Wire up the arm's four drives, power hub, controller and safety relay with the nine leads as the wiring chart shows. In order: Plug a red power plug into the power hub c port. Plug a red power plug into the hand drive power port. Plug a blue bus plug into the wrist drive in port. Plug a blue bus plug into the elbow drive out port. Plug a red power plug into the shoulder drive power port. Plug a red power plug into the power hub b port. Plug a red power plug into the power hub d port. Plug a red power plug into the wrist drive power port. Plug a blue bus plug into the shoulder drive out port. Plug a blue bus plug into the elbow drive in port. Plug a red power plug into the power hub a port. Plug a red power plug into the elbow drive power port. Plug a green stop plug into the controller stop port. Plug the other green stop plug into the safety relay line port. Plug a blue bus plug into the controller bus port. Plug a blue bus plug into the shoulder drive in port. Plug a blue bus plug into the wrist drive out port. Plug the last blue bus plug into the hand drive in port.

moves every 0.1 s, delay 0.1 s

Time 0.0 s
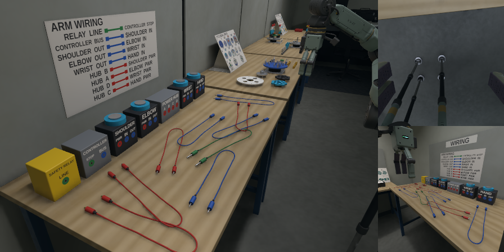C527 R622572511500600500555500584120e701554519

hold
B504500501
B513502503
B527504506
B541506510
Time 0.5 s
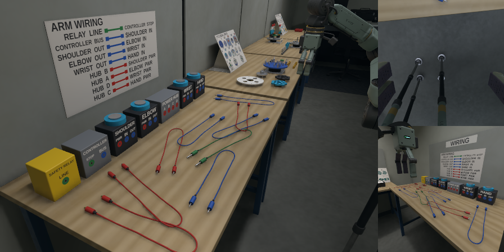C527 R619572512500600500554500584120e699554519

B552507513
B558508514
B563509515
B564509515
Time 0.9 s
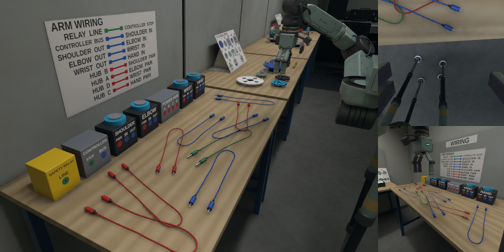C527 R595572518500600500551500586120e677554527

B564509516
B559508514
B551507512
B540506510
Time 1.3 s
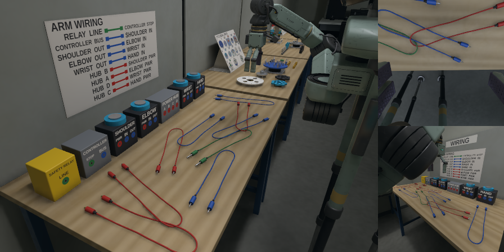C527 R567572524500600500548500588120e648554537

B528504507
B515502504
hold
hold
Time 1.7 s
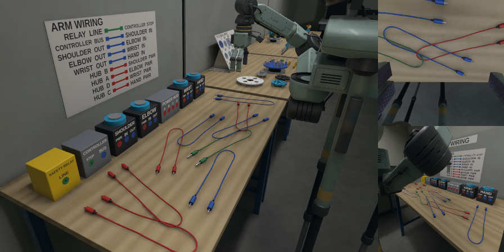C527 R555572526500600500546500589120e633554541

hold
hold
hold
hold
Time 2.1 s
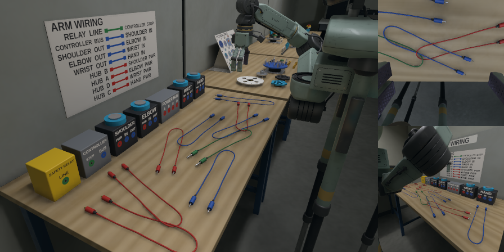C527 R556572525500600500546500589120e634554541

hold
R499500499
R497501497499500501500
R494502493497501501500
R489504488495502502500
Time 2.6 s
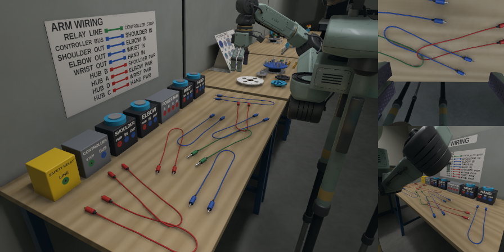C527 R555572525499600500546501589120e633554541

R484505482493503503500
R481506475491504503500e491500503
R478506469488505503500e489499503
R476505463486506503500e486500504
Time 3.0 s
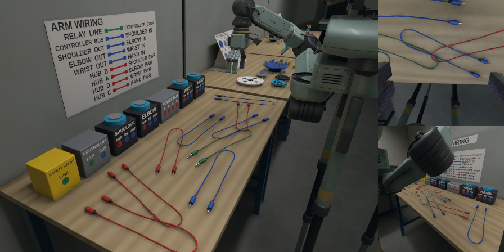C527 R550574518496599490550510586120e630554543

R474504457483507503500e484501505
R472502449480509501500e481502506
R473500444478511499500e479503506
R473497439475513496500e477503506
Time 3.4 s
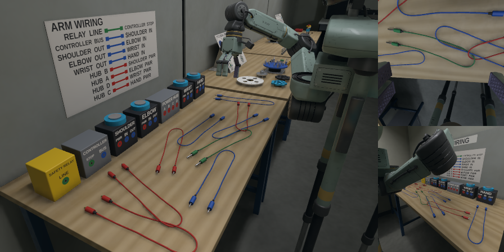C527 R539576500491595468558531576120e623554544

R475492435472515493500e476503505
R476487432470516490500e473504505
R477482430469517485500e470504504
R477478430467519480500e469504503
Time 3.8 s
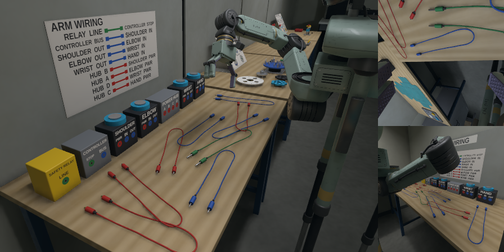C527 R528573474490578438574547548120e613554546

R477475433466520474500
R476472437466521469500
R474471440466521463500
R471473445467521458500
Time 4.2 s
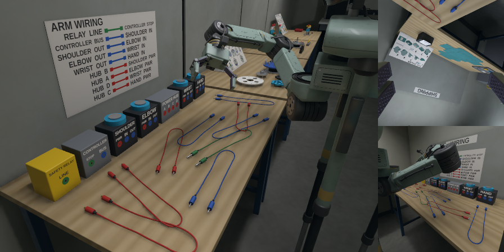C527 R519563445492546412596527505120e599555546

R467477450468521453500
R462485456469521449500
R458495460470521444500
R456508465473521441500
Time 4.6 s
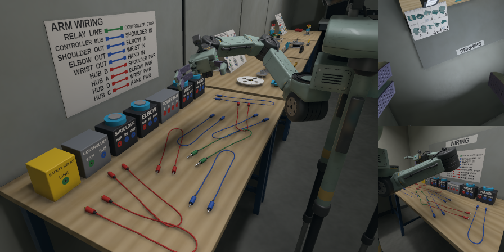C527 R505554424482512402588458479120e583556544

R456522470476522439500
R458539472478523436500
R465554476481524437500
R474568479484525437500e463508482
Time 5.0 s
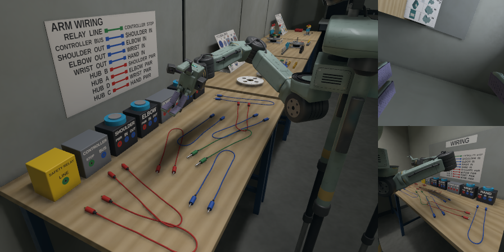C527 R487562411459504409516402488120e567557539

R484578483488527438500e465504479
R492579489490530440500e467501477
R496562496490532446500e472499478
R494537500487533452500e477496479
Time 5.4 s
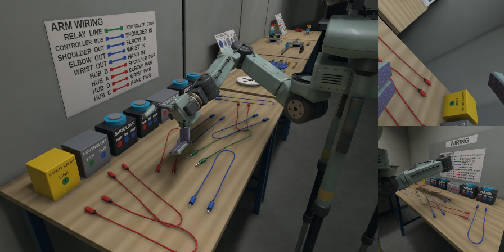C527 R479592403442533425434427518120e553560531

R493518501486533458500e481494479
R494511501486534460500e482494479
R499510502487535463500
R504509505489535464500
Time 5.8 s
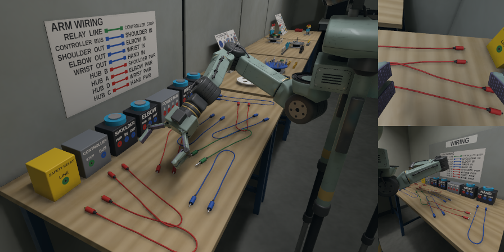C527 R477603404441559444424484563120e544559523

R505509512492536466500e486499483
R501506523497535470500e488502487
R498504531501531475500e491505492
R499502535503528478500e494505495
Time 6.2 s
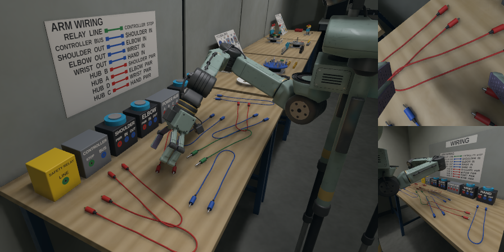C527 R478606409451580464467521592120e538559516

R502501535504525480500e495505496
R505499532505522481500e495504496
R508497530505520482500e495504496
R510496526505518484500e496504497
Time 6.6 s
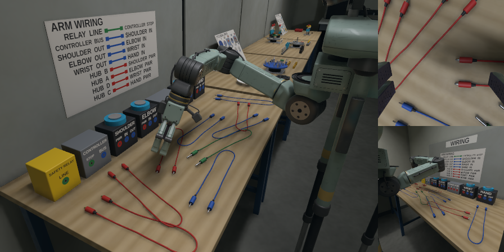C527 R479607423468593483509520598120e536562515

R511495522504515486500e496503496
R511495519504513487500e497503497
R510495517504510488500e497503497
R509495515504508490500e497502497
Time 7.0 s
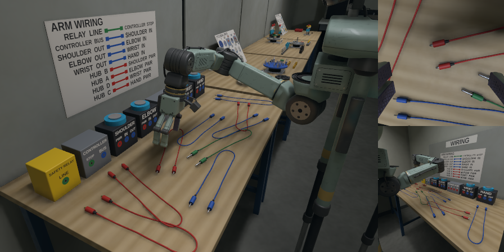C527 R484605432486599494534511593120e535563514

R507496512503507492500e497503498
R506496508502505494500
R504497506502504496500
R502498503501502498500
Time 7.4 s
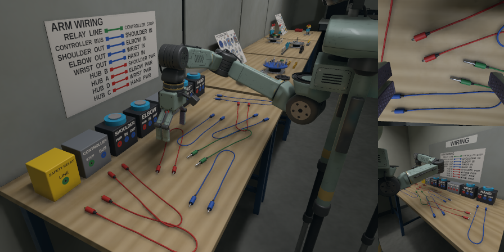C527 R487603437498600499544502590120e534564513

R501500501
hold
hold
hold
R500502499500492500460
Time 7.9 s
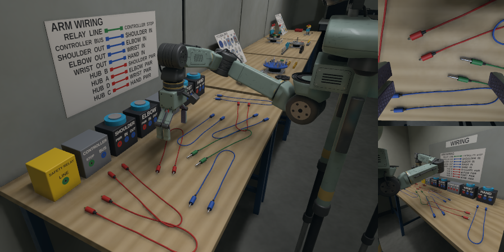C527 R488602438500600500546501589120e534564513

R500504498500482500460
R500506497500471500460e500497498
R500508496501463500460e500497498
R500508495501460500460e497505498
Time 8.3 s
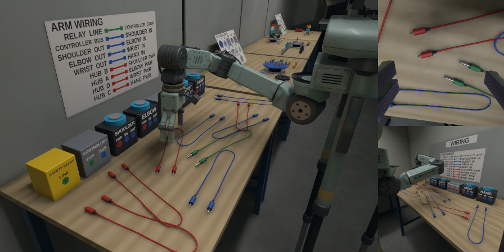C527 R488604437500600500524501597108e534565513

R500509495500459500460e495510498
R500509496500459500460e499500499
R501509496500458500460e499500499
R501508495500458500460e497505498
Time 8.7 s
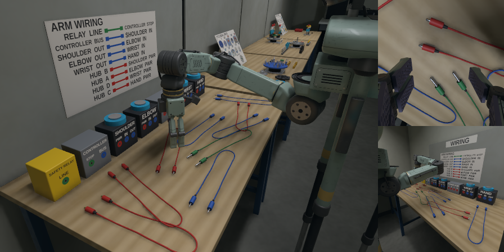C527 R488607436500600500466500594072e532566512

R500509495500458500467e495512498
R499510495500458500500e498503498
R500510494500458500500e499499498
R500511494500459500500e497504497
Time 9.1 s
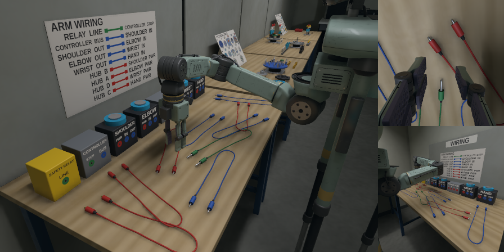C527 R488611434500600500419500558036e531568511

R500513495500463500500e495513498
R499516498500475500500e497513501
R500517499500486500500
R500511500500494500500
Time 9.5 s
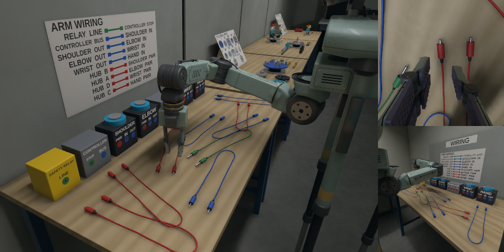C527 R488617432500600500401500511030e530572510

hold
R500500500
hold
R500501500
R499508499
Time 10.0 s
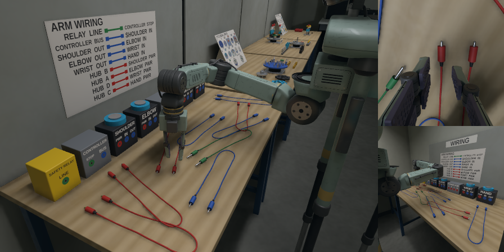C527 R488620432500600500400500506030e530573510

R499517499
R498525499
R498528500e500513504
R499522501e500508502
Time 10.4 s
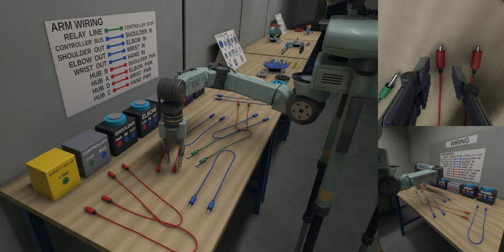C527 R487627431500600500400500506030e529577510

R500515501
R500506500
hold
hold
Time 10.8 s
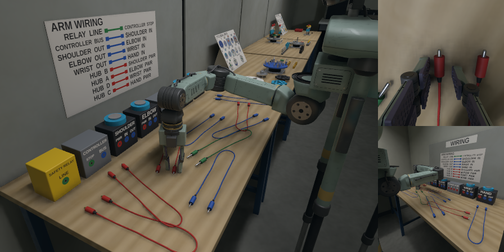C527 R487633431500600500400500506030e529580511

R500500501500500500490
R500500501500500500490
R500500500500500500471
hold
hold
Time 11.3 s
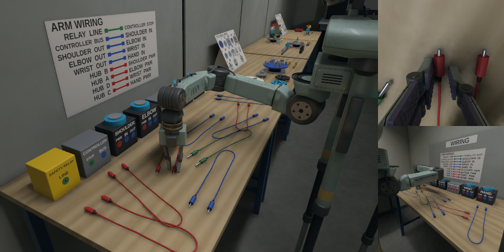C527 R487633432500600500400500506016e529580511

hold
hold
hold
hold
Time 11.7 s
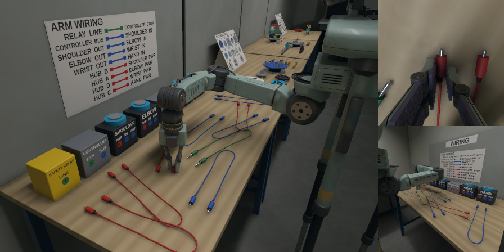C527 R487633432500600500400500506012e529580511

hold
R500491499
R500480500500501500500
R502464507500505500500
R503455519500511500500e512476511
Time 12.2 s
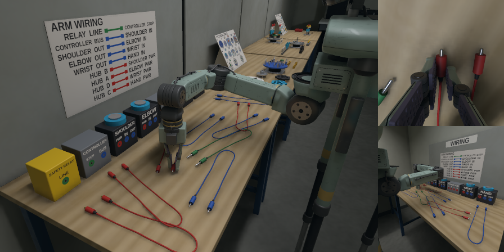C527 R487629431500600500400500507012e529578511

R505462537500522500500e522478524
R507477552500531500500e531485535
R508486561500535499500e537491539
R508486565500536499500e541490538
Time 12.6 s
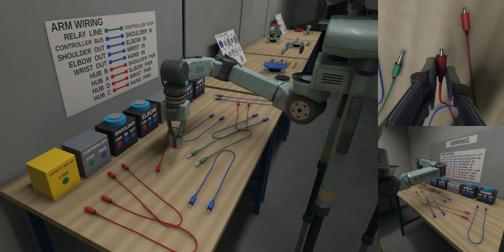C527 R489614445499600500406499535012e537570520

R509486566500536499500e543492535
R508487567500537500500e543492531
R506494565500537499500e541495526
R505502564501536499500e538498522
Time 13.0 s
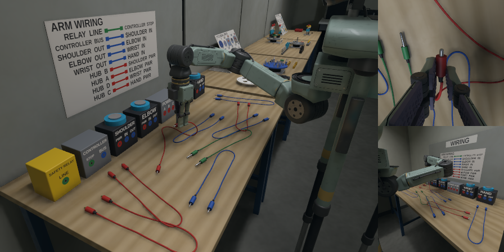C527 R493608473500600499437500578012e555567535

R506508565501536499500e539502521
R508511564501536500500e539503519
R510512565501537500500e538503516
R510512565501537500500e536503513
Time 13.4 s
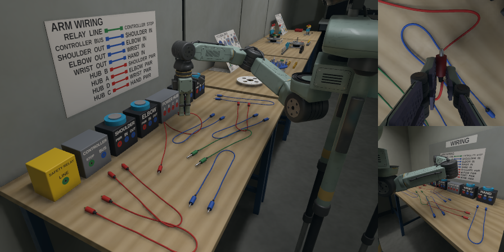C527 R495611499500600499484501599012e572567544

R508513565500536500500e532505511
R504515561500533500500e524506508
R493518550501524500500e508508504
R483520536501514500500e493508500
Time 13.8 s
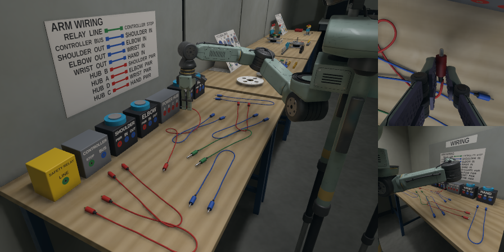C527 R498616526500600499535501594012e585569549

R481517521
R486511509
R492505502
hold
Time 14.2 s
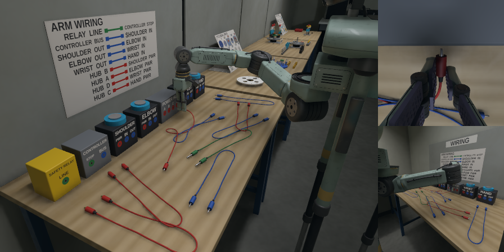C527 R492623537500600499547500588012e581573549

hold
hold
hold
hold
R498500499500499500500
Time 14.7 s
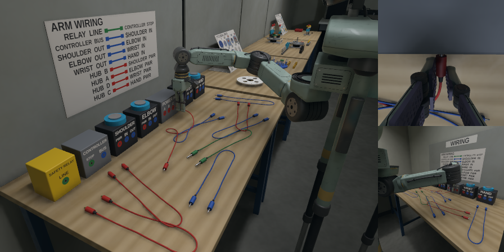C527 R491623537500600500546500589012e580573549

R496500498500498500500
R495500499
R495500500
R494500502
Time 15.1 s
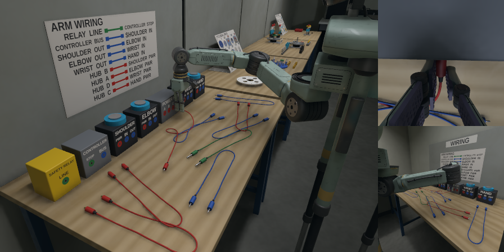C527 R490623536500600500545500589012e579573548

R494500502
R494500502
R493500502
R493500503
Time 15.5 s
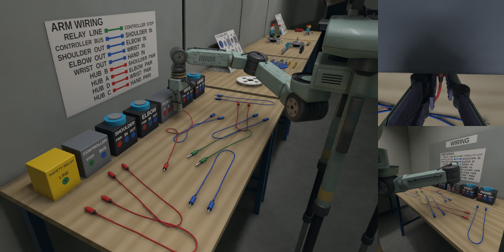C527 R488623537501600500545500589012e577573548

R491501503501500502500
R491501503
R491501503501499503500
R493500502
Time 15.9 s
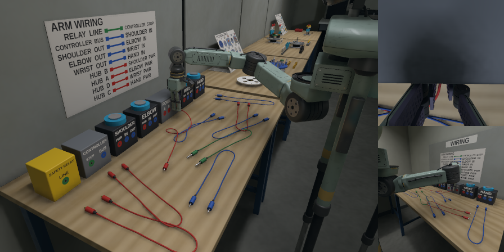C527 R486623538500600500545500589012e575573547

hold
R497501500500500501500
R499501498
R500501498
hold
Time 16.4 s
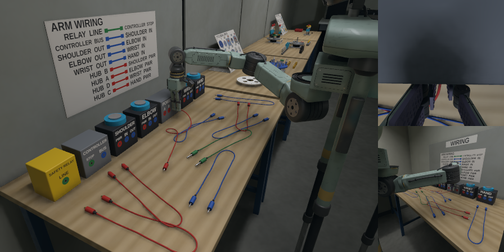C527 R486623538500600500545500589012e575574547

hold
R499501498499499499517
hold
hold
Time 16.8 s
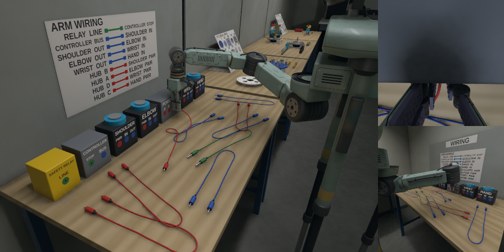C527 R486623538500600500545500589014e575574547

hold
hold
hold
hold
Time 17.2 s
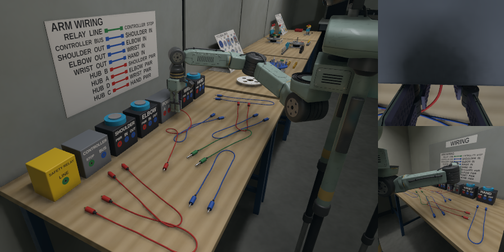C527 R486624538500600500544500590029e575574547

hold
R504494496
R508488490500499500500e507490500
R514478479500494500500e510485500
R517474467500487500500e510486500
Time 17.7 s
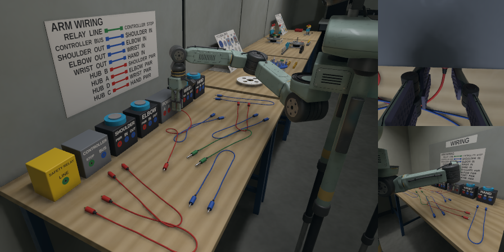C527 R488620535500600500543500590029e576572547

R510480455500477500500e500492498
R500491445500468500500e485497494
R493500439500464499500e474501491
R491503438499463499500e469504489
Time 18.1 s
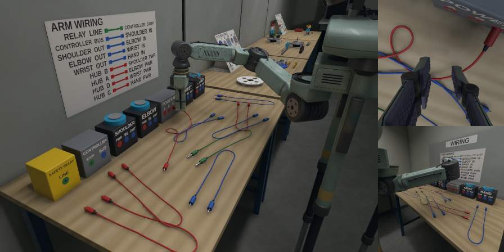C527 R491613515499600501508499600029e576568546

R491503438499463500500e466504486
R490502438499462500500e464504483
R491501436500462500500e463503480
R492501437500463500500e463502477
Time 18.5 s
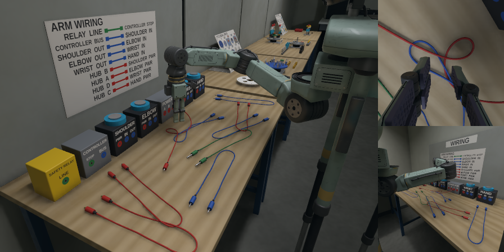C527 R487614489500600500455500590029e562569541

R491501438499463500500e462504474
R490501441499463500500e463505472
R491502442499465500500e465504470
R493504441500468500500e466504467
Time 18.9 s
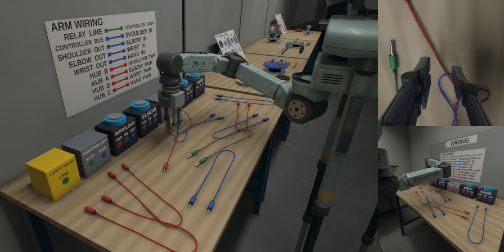C527 R484615464500600500416500554029e546571530

R493508442500476501500e468504465
R493511448500484501500e473504467
R495510460
R497507475499498500500
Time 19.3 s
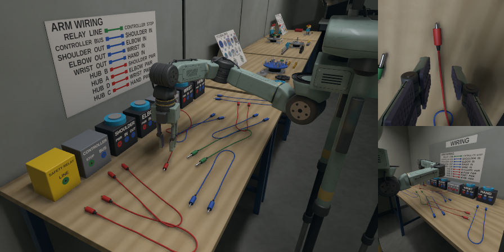C527 R481618441500600501403500525029e533572515

R498503489
R499501496
hold
hold
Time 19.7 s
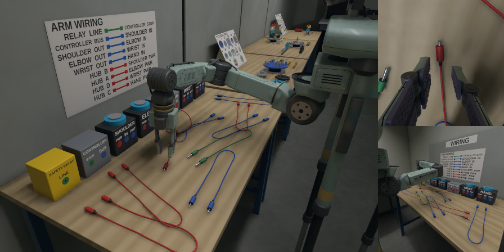C527 R480619436500600500403500525029e530573510

R500507501500499500500
R501516501500498500500
R501525499500497500500
R501527498500497500500e499511502
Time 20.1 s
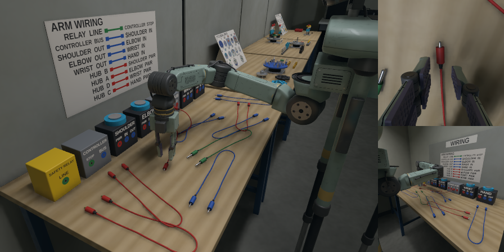C527 R480624436500600500403500523029e530575511

R501523498500497500500
R501514500
R501507500
hold
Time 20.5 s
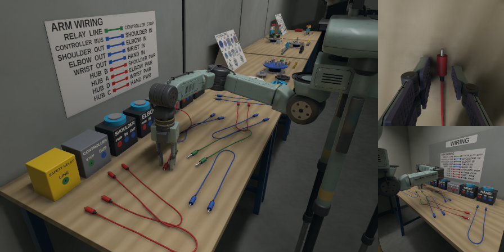C527 R481632436500600500402500519029e529579512

R500500500
hold
R500500500500499500470
hold
R500499500500500500500
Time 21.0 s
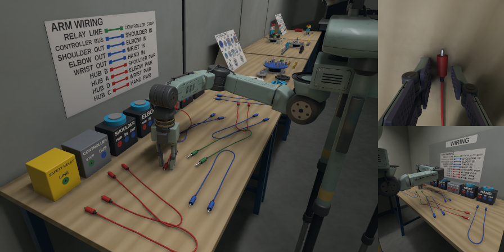C527 R481632436500600500402500519025e529579512

hold
hold
hold
hold
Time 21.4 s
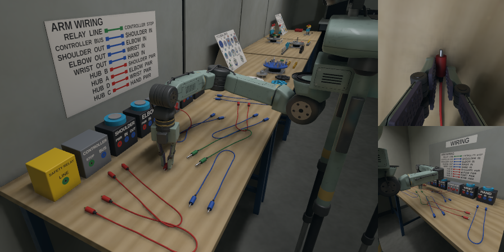C527 R481632436500600500402500519013e529579512

hold
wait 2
R501491500
R502480501
R504464506500503500500e506482504
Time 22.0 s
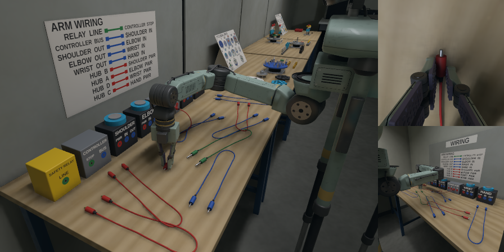C527 R481631436500600500402500519012e529579512

R507455516500507500500e511477509
R511461535500512500500e522479523
R515474551500517500500e531488535
R518483560500520499500e538494541
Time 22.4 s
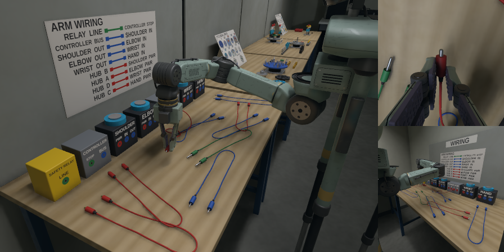C527 R484615443499600500404500528012e534571516

R519487561500520499500e541494539
R518489560501520499500e547482534
R518489560501521499500e550478530
R519487558500521499500e548484525
